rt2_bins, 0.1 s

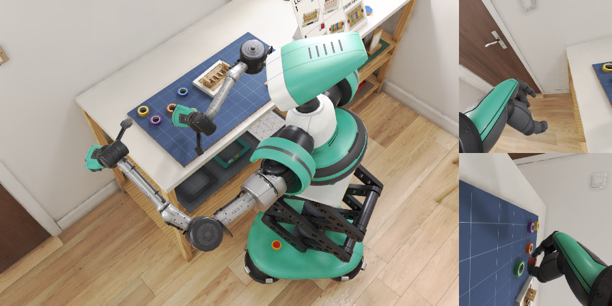R 532 75 878, 26 -68 -69, 94 35 0, 7, tips 15 30 124, 15 61 125, 7 45 64, -10 42 56, -22 42 51. L 591 421 1002, 3 -24 -97, -99 -14 0, 39, tips 15 -10 125, 15 -84 126, 6 -44 75, -10 -40 66, -22 -39 60. Base. Camera -110 850 2105, 28 -48 -83, -88 -48 -2

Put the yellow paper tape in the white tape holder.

0 125 117 136 137 131 124 255 128 130 127 128 127 128 128 128 128 128 128 128 128 128 128 128 128 128 128 128 128 151 128 128 128 128 128 128 128 128 128 128 128 128 128 128 128 128 128 128
